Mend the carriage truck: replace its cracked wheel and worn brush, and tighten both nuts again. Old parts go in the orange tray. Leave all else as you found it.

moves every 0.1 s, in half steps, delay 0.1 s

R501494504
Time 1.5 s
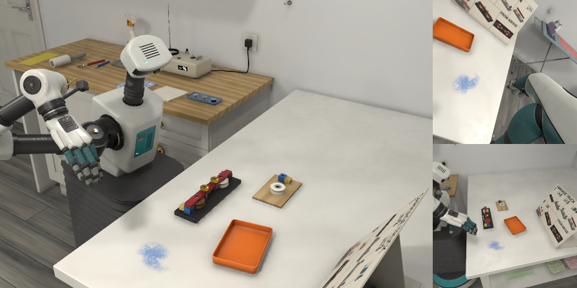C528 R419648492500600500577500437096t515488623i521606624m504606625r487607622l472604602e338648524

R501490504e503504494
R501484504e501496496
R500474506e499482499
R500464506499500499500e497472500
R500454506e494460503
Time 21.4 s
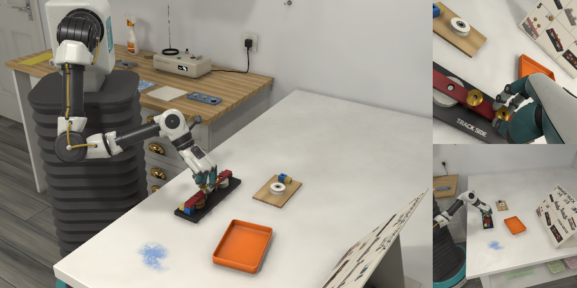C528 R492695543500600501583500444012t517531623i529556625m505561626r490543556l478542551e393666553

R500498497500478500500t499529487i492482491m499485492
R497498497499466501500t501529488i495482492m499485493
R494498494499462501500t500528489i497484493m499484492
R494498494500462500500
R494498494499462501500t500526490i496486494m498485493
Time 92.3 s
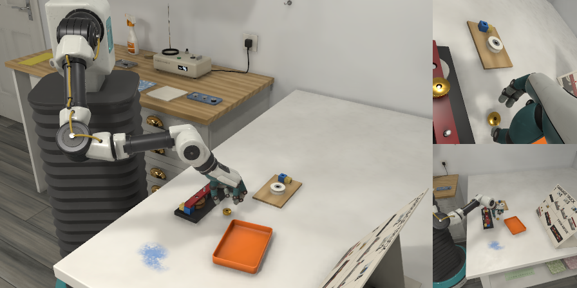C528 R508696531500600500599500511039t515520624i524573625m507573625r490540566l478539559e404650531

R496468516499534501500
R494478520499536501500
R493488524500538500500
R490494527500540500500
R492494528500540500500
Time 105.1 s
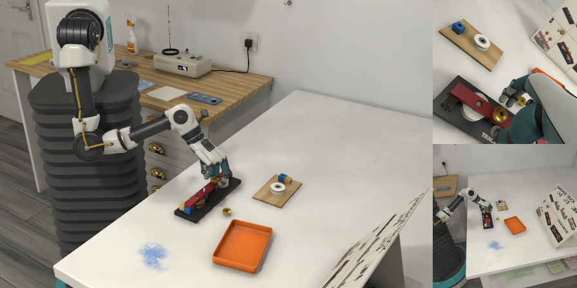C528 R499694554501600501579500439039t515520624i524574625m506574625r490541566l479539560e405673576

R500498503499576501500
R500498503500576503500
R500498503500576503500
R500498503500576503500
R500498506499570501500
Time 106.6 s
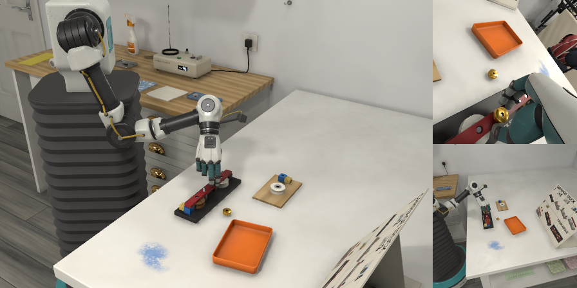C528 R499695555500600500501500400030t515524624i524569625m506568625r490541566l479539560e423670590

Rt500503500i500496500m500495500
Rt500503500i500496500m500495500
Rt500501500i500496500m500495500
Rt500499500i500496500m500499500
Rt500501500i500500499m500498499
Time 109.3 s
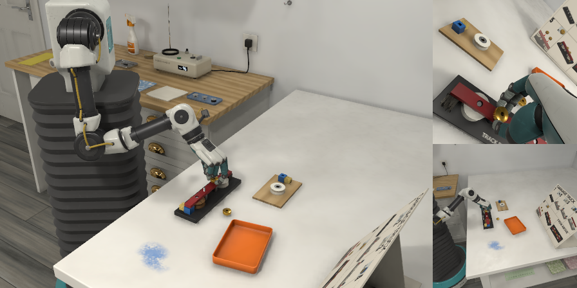C528 R499695555500600500590500456018t516529624i524563625m507561625r490543556l478542550e401671567

R499496501500458500500
R499498501500458500500t499517494i498491497
R500498500500458500500t499519494i498490497
R500498500500458500500
R500498500500458500500
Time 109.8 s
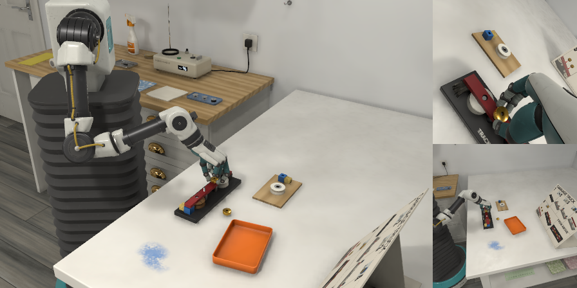C528 R499695555500600500599500490017t516530624i524563625m505561625r490543556l478542550e397666552

R500498500500456500500
R500498500501456501500
R500496500501458501500
R500496500500458500500
R500498500500458500500
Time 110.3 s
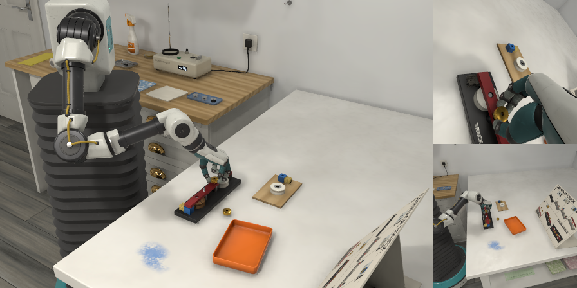C528 R499694555500600500597500526017t516530624i524563625m505561625r490543556l478542550e398657539

R500498500500458500500
R500496500500458500500
R500496500500458500500t498518493i498489496
R501498501501456501500
R500498500501456501500
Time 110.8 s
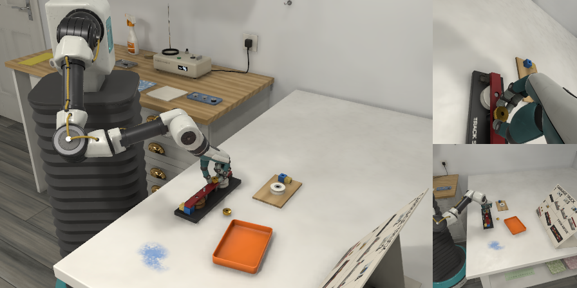C528 R499694555500600500582500558017t515530624i524563625m505561626r490543556l478542550e402652533

R500498500500456500500
R499496499500458500500
R500496500500458500500
R500496500500458500500
R499498501500458500500
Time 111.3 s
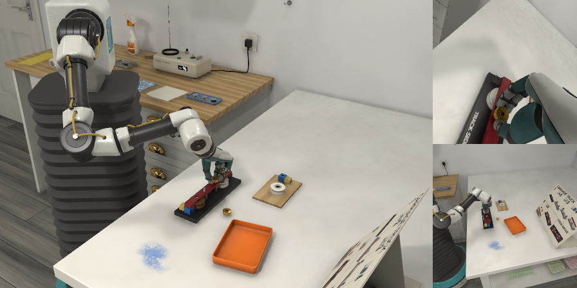C528 R499695555500600500556500583017t515530623i524562625m505561626r490543556l478542550e409650532

R499498501499458501500
R500496500499458501500
R500496500499458501500t499516495i498491497
R499496499500458500500t499512497i499493498m501492497
R499496499500458500500t499514496i498492497m501491496
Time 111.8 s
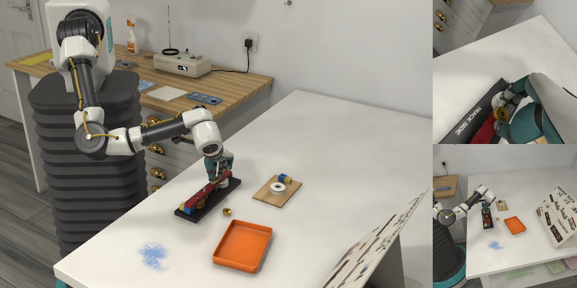C528 R499695555500600500524500597017t514530623i524562625m505561626r490543556l478542550e418652537

R499496499499458501500t500517495i498491497m501490496
R500498500499458501500t500519494i498490497m500488495
R500496500499458501500
R497496500499468501500
R497496500499482501500
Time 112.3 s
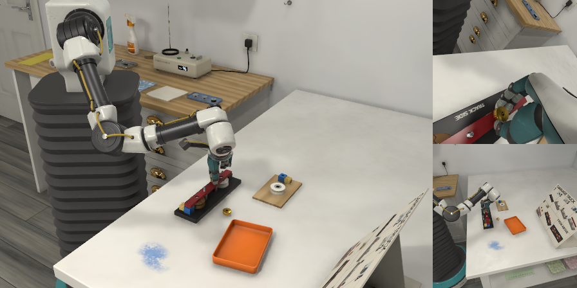C528 R499694555500600501489499599018t514530624i524563625m507562626r490543556l478542550e428653544

hold
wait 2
Rt501509498i499495499m499494498
Rt501500500i500500501m500499500
Rt500498500i500502500m500502500
Rt500496500i500504500m501504500
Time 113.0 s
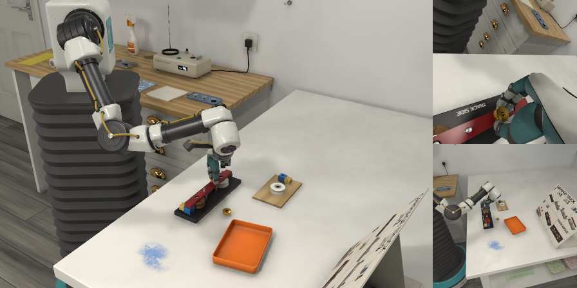C528 R499694555500600501484499599020t514528624i524564626m506563626r490543556l478542550e429653545

R499498501t500491500i500510499m500512499r500499502l500499501
Rt500493500i500510499m500512498r500497503l501498505
Rt501496500i500506500m499507499r500498506l500498504
Ri500501500m500501500r500499504l501499505
Rm500498500l501499504
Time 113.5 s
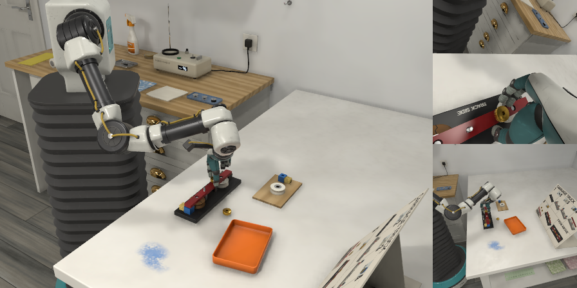C528 R499694555499600500485500599040t514521624i524574625m506576625r490540561l478540555e429653545

R499498501m500498500r500500502l501499504
R499498501499516499500r500500502l500500502
R499498501499542499500r500500502l500500501
R497496500500566500500r500500502l500500501
R497496500500574500500r500500502
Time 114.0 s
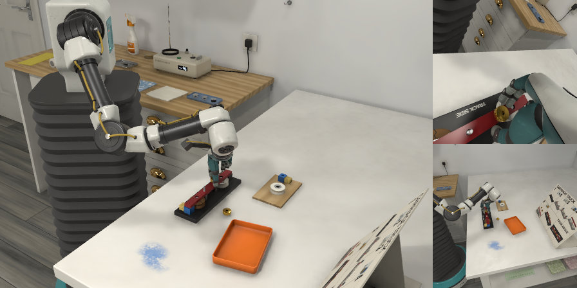C528 R499695555500600499502501600038t515520624i524574625m506574625r490540564l479539559e423653540

R497496503500576500500r500500502
R499496504501576499500
R499496504500576497500
R500496503500576497500
R500498503500574500500
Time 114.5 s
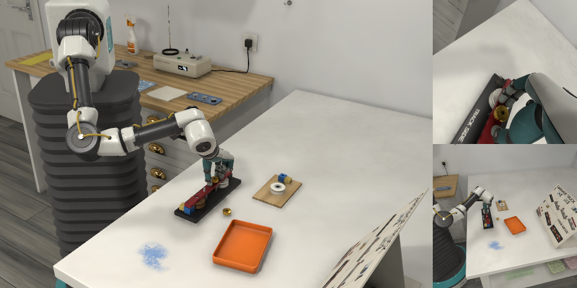C528 R499694555500600500560500580038t515520624i524574625m506574625r490540566l479539560e406650532

R500498503500574500500
R499498504500576500500
R499498504499576499500
R499498504500576500500
R499498501500576500500
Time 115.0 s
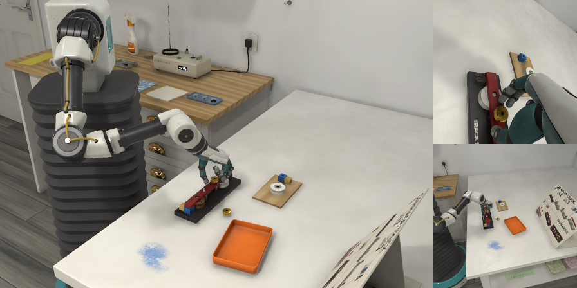C528 R499694555500600500596500529038t515520624i524574625m506574625r490540566l479539560e397658541

R500500500499576501500
R501500501499576501500
R503500503499576501500
R500500503499576501500
R500498503499576501500
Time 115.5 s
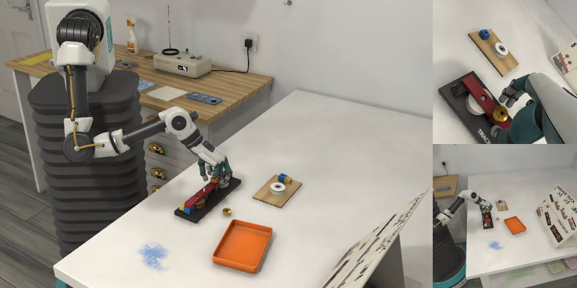C528 R499694555501600501594500467038t515520624i524574625m506574625r490540566l479539560e400671565

R500498503499576501500
R500498503499576501500
R500500503499576504500
R500500503500576503500
R501500504500576503500
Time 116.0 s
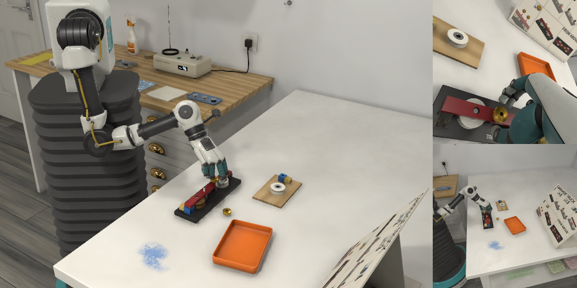C528 R499694554501600501557500418038t515520624i524574625m506574625r490540566l479539560e411673584

R500498503499576501500
R500496503499576501500
R500496503499560501500
R499498504501534501500
hold
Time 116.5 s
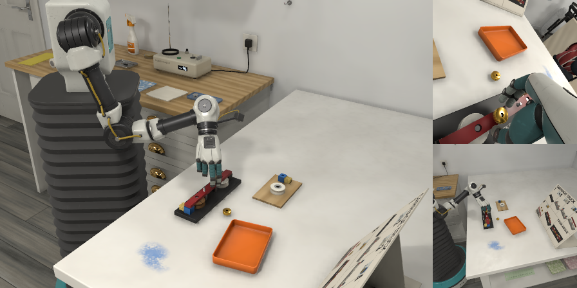C528 R499694555501600500503500400038t515520624i524574625m506574625r490540566l479539560e423670590

hold
R499496501
Rt500504500i500496500m500495500
hold
Ri500496500m500495500
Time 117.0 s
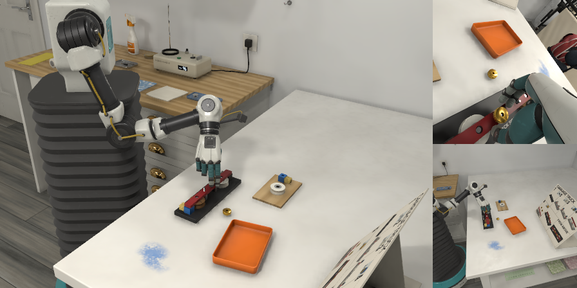C528 R499694555500600501501501400034t515522624i524571625m506571625r490540566l479539560e423670590

Rt500503500i500496500m500495500
Ri500496500m500495500
Rt500503500i500496500m500495500
Rt500503500i500496500m500495500
Rt500503500i500496500m500495500
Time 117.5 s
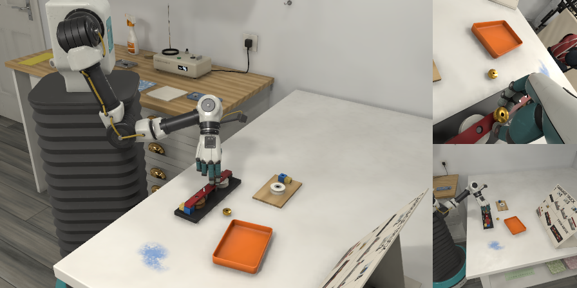C528 R499694555500600501501501400023t515526624i524565625m506563625r490540566l479539560e423670590

R499496501499496501500t500498500i500496500m500501500
R499498501500484500500i500496500m500501499
R500498503500470500500t500506499i500499500m500496499
R500498503500460500500t501514497i499495498m500492497r500500497l500500498
R500496503499456499500t501517496i498493497m499491497l501500497
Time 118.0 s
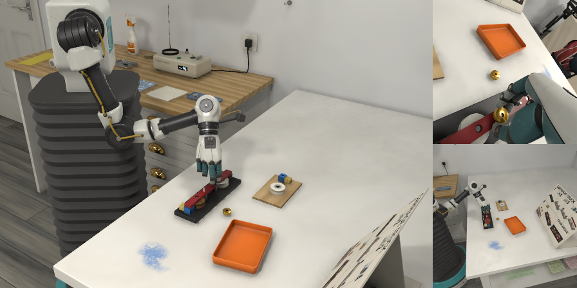C528 R499695555500600501514501401020t515527624i524562626m507562625r490540566l479539560e419671589

R499496501499456499500t501514497i499494498r500500497
R499496501499458499500t500514496i499494498r500500497l501501497
R499496501500458500500r500500497
R500496503500458500500r500500497l500500498
R499496501500456500500r500500497l500500498
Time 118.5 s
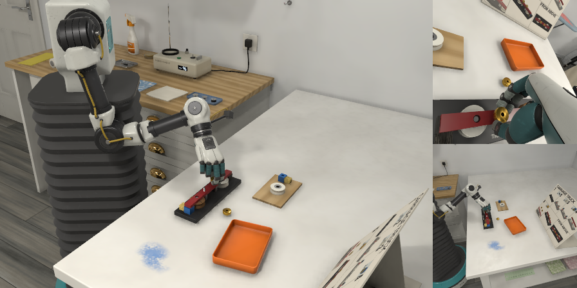C528 R499695555500600500548500412018t516528624i524562625m506560625r490540561l479540555e412673585

R499496501501458499500t499514496l500500498
R499496501501456499500r500501497l500501498
R499496501500458500500t498516496i499492498m500492497l500501498
R499496501500458500500t498518495i499491497m500491496
R500496503500458500500t498520494i498490497m500490496r499501499l500501499
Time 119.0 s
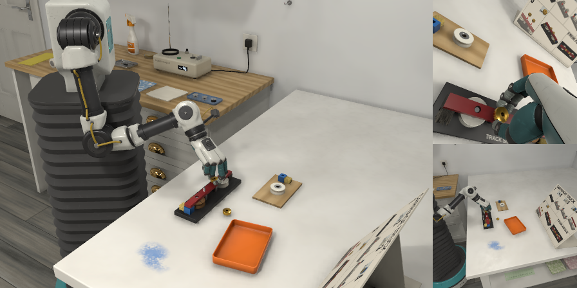C528 R499695555500600500576500435018t516529624i524562625m506560625r491541557l479541552e405673576

R499496501500456500500
R499496501500456500500r499502499
R499498501500456500500m500489495
R499498501501458499500
R497496500501458499500
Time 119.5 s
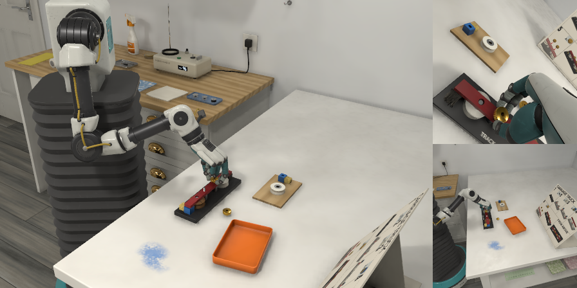C528 R499694555500600500594500466017t515529624i523562625m506561625r490543556l478542551e400670563

R497496500500458500500
R499496501500458500500
R499496501500458500500
R499496501500456500500
R500498500500456500500
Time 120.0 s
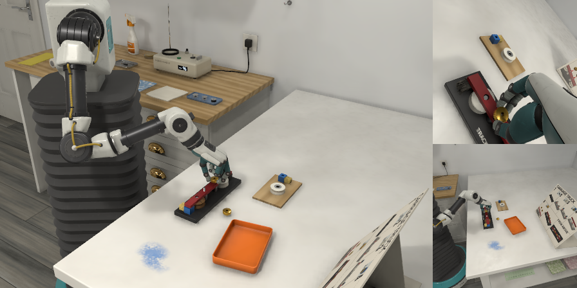C528 R499694555500600500600500501017t515529624i523562625m506561625r490543556l478542551e397663548

R500496500501458501500
R497496500501458501500
R499496501500458500500
R499498501500458500500
R500498500500458500500
